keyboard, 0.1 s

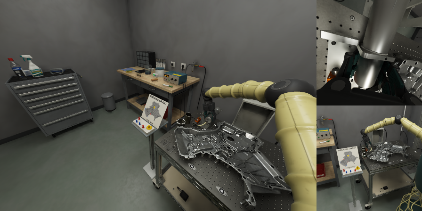R 451 575 725, 24 94 -24, 67 -33 -66, 53. Base. Camera 616, 0 52 85, 100 0 0

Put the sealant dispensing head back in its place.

> r1 z15
